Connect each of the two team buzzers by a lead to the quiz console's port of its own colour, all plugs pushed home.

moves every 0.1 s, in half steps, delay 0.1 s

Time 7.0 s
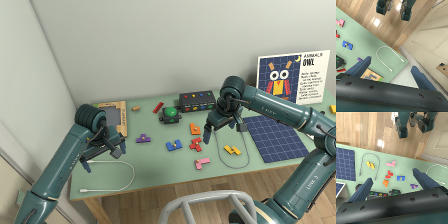C549 R547670370500600500417500444110e613629336 L452672343500600500417500444110e426642278

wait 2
R499500498
R498500496499498503500
R494500494498496505500
R493500492499496507500e510516506
R494500489500494509500e514520508
R492500486499494510500e516522507
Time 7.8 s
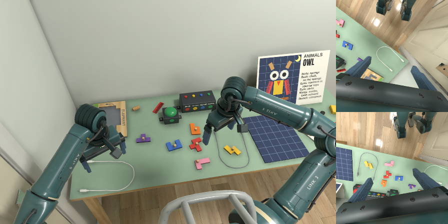C549 R546670368496600499419496441110e615631337 L452672343500600500417500444110e426642278

R491500484498492513500e516524507
R490500482499492514500e518530508
R491496480498492517500e521532509
R489496476498490517500e522536511
R491494475499488519500e522542511
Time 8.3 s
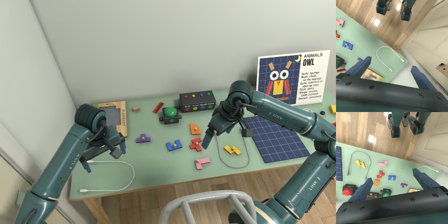C549 R544670364484599498424486436110e619638338 L452671343500600500417500444110e426642278

R493492474501488522500e524548507
R493490472500490525500e526552506
R497488470500490525500e524556507
R499488469501490527500e522560506
R501486470502490529500e524566503
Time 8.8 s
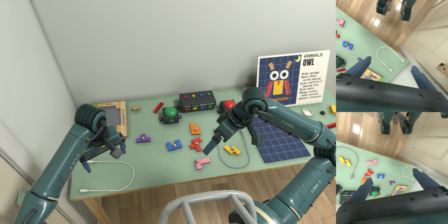C549 R542668357464593496436472429110e626651340 L452671343500600500417500444110e426642278

R506484469503492530500e522568499
R509482467504494532500e523576496
R510482465503496535500
R505480459492498539500
R486474446465502544500
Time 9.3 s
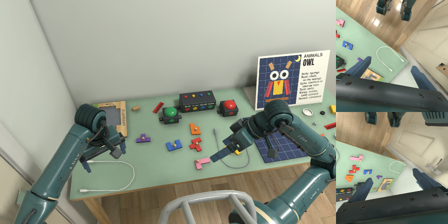C549 R543663348439579496451458424110e632670340 L452671343500600500417500444110e426642278

R469468444440504540500
R462462455430502530500e492532507
R463458466425500521500e491520509
R467452473421500518500e490520510
R472448481419500515500e490520510
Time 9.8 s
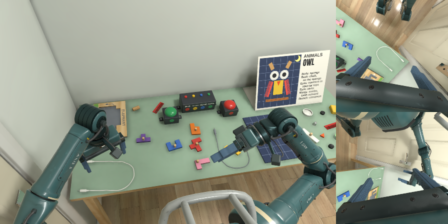C549 R536654335417545467470414459110e632683340 L452671343500600500417500444110e426642278

R474442489418498513500e488518511
R475440500414496509500e488516511
R475440512410494506500e484522516
R474442523408492503500e482518517
R473446533406490499500e482516517
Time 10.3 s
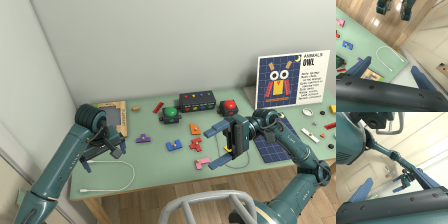C549 R528638334415499447480408535110e629688343 L452672343500600500417500444110e426642278

R470452544404490496500e480518518
R466462555404488491500
R462472564404486487500
R454486571404484484500e478506519
R447502575404484482500e478504519
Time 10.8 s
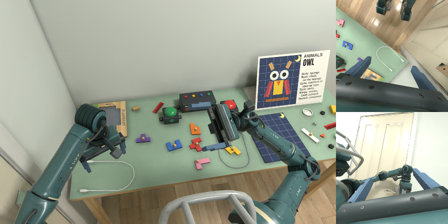C549 R519626349419455462468480592110e622691349 L453671343500600500417500444110e426642278

R441518576404484480500e480502518
R436536574403482478500e478498519
R430552568404484475500
R426568564406486470500
R427584554407486469500
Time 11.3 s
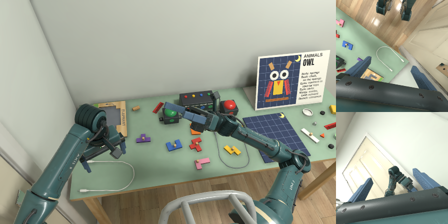C549 R504633367414449491458558570110e617692353 L452672343500600500417500444110e426642278

R429598546408488466500
R432608535412492464500
R438612525411494462500
R445608512411496462500
R453598501413500461500
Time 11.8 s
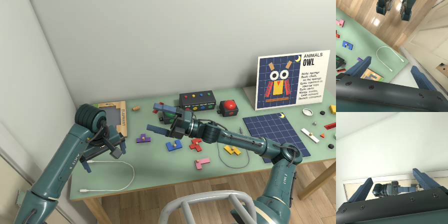C549 R485660379403481514480598493110e610688359 L452672343500600500417500444110e426642278

R463588491418504463500e469470519
R472582486422506463500e473462517
R484576484427512463500e472458515
R495574482432516460500e473454513 Le500502500
R506572481438520459500e475452509
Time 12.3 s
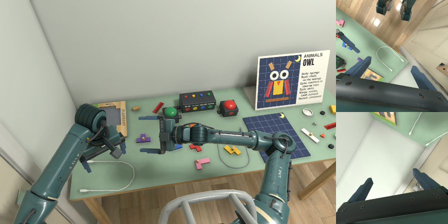C549 R476686376406531516507561421110e601676365 L452672343500600500417500444110e425642278

R516568484443524458500e476452506
R528564485447528458500e483450502
R536556487454530459500e484450500
R544550489460534460500e485452497
R550544491463536461500e488454495
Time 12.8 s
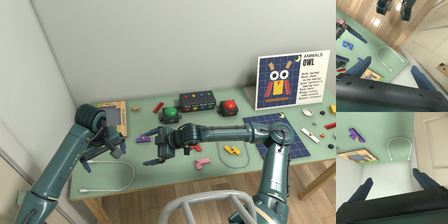C549 R481702372426566512499517401110e597666365 L452672343500600500417500444110e426642278

R555536492467536461500e489452492
R557528496471536464500e490452490
R559520495476538465500e491456489
R560516497480538468500e493460488
R558510498481536469500e495462487
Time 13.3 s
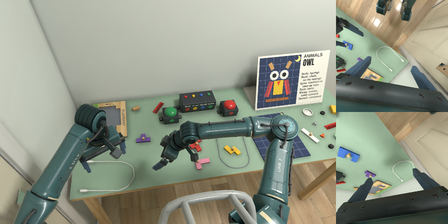C549 R496711370456590509466492406110e595653363 L452672343500600500417500444110e426642278

R556504499485534472500e497464486
R553500496488532475500e499468487
R550500495489530476500e499472487
R546498497490528478500e499474487
R539494497492526482500e500476488
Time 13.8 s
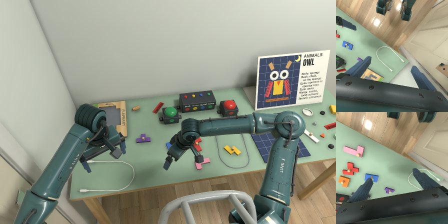C549 R511712369482598505436492424110e595644359 L452672343500600500417500444110e426642278

R535494497494524485500e500478488
R530494497495520487500e501482490
R526494497496516489500e500486491
R520494498497512490500e499488494
R515496499498510492500e500492496
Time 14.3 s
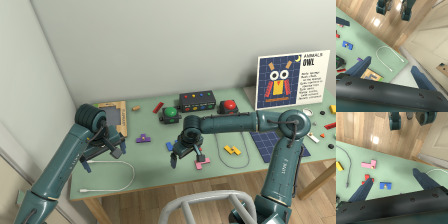C549 R520711368496600501421498439110e595639356 L452672343500600500417500444110e426642278

R509498500498506496500e501494497
R504500500499502498500
R502500499
hold
hold
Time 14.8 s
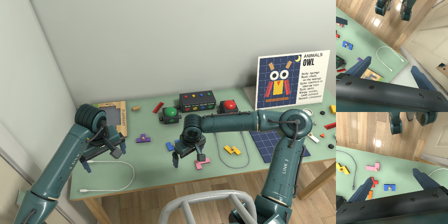C549 R523710367500600500418500443110e595638355 L452672343500600500417500444110e426642278

hold
B503497497
B508492491
B514487484
B519482479
B523477474
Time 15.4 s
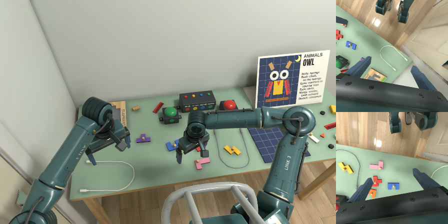C549 R528710373500600500416500446110e598638358 L457671351500600500415500447110e427642285

B527472469
B531468464
B533465461
B535464459
B536463458
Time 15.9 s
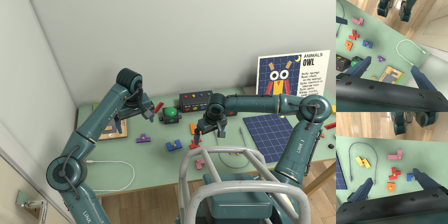C549 R549710395500600500410500457110e616638370 L476672383500600500409500458110e437642318

B536462457
B536463458
B535465460
B533466462
B529469465
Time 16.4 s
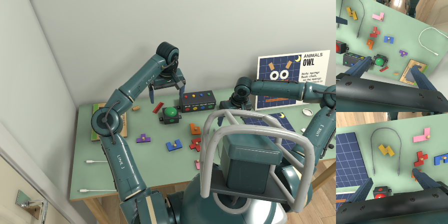C549 R581710419500600500404500473110e645638384 L506672419500600500403500474110e460642366

B526473469
B522478474
B518483480
B512488486
B506493492
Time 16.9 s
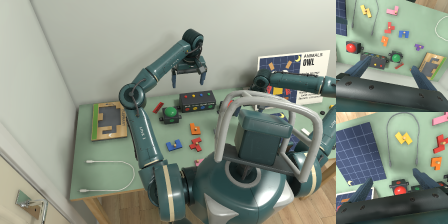C549 R598710429500600500402500482110e658638388 L525672436500600500402500483110e472642385

hold
hold
hold
hold
hold
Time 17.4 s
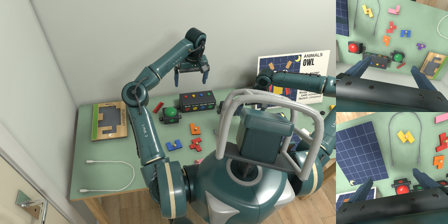C549 R600710429500600500402500483110e661638388 L526671436500600500401500483110e475642388

R500508500500502500460 L517518498500502500460e504494498
R500518500500504500460e505516509 L533540493500504500460e507496501
R501526502500506500460e508528514 L547558490500504500460e512510509
R501532502500506500460e509534516 L556570490500506500460e517524518
R498534501500506500460e509534516 L560578490500506500460e521528522
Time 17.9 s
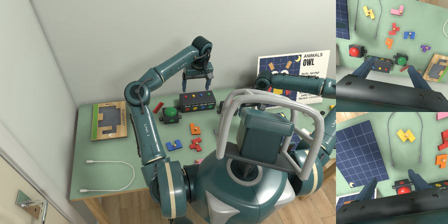C549 R600714429500600500401500486081e662641390 L534681435500600500401500486087e476643389

R498534501500506500460e508532514 L560580490500506500460
R498532501500506500460e508536514 L559578490500506500460
R500532500500506500467e509536511 L556578490500504500462
R501534502e508532510 L554582491500504500500
R501536502501504502500 L552584490499506498500
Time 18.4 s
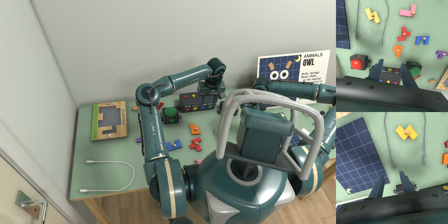C549 R600723430500600500400500491036e664650394 L550703432499600500400499491042e484651395

R499536503501504502500 L550586491e529550520
R499538503500504500500e500524512 L546586493502504499500
R499538503500504500500e501532511 L540586494
R501538502e500528509 L534584495500502500500
R500532500 L525574495
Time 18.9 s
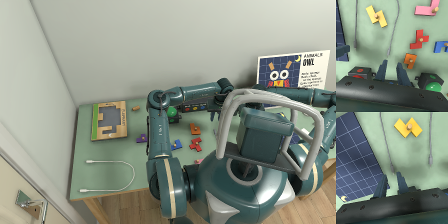C549 R600734430500600500400500495026e664657397 L562726429500600500400500495026e493663400

R500526500 L516562496
R500518500 L508544498
R498512501 L504528500
hold
R500502500 L500504500
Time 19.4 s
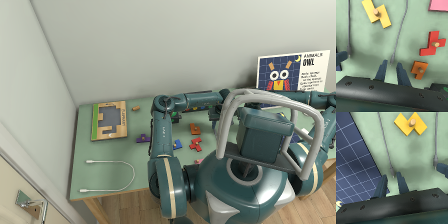C549 R600739430500600500400500495026e664660398 L565739429500600500400499495026e497671401

hold
hold
R498526501 L497524499
R499550503 L497548499
R499552503 L497552499
R500538500e501532506 L500538500
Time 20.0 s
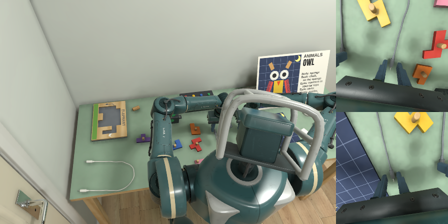C549 R600746431500600500400500495026e663663400 L565746429500600500400500495026e497674401

R500520500 L500522500
R502508499
R500500500
R500500500500500500474 L500498500500500500474
R500500500
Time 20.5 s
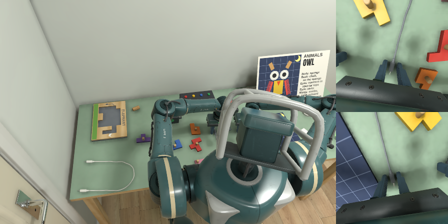C549 R600750431500600500400500495026e663667400 L565750429500600500400500495025e497677401

L500500500
hold
hold
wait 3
R502476495 L500478496
R501448490 L500450488
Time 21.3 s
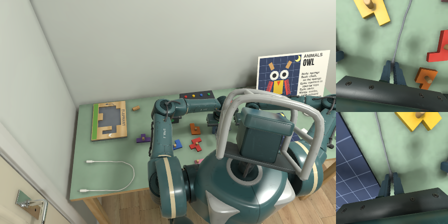C549 R600750431500600500400500495010e663667400 L565750429500600500400500495010e497677401

R501422486500498500500 L502422483502498499500
R501408481 L503406480
R500398479500498500500e513460474 L500398479498498501500
R500398479499498498500 L498398480498498501500
R499398482499498498500 L495398482
